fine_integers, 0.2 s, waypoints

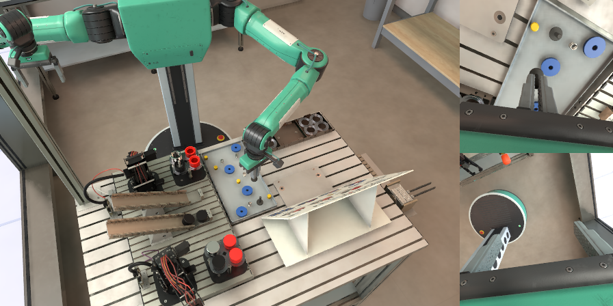R 294 -449 1169, -1 -1 -100, 0 -100 1, 110. L 646 211 896, 0 0 -100, 45 -89 0, 7. Base. Camera 1331 -14 1926, -61 12 -78, 21 98 -1
29441,-44852,116882,31334,3,-174,11000,64592,21107,89564,-30569,-7209,-39,659,0,0,0

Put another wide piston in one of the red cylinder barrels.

29470,-44878,116867,31342,2,-178,11000,62677,17152,92321,-30556,-7192,28,0,0,1,4
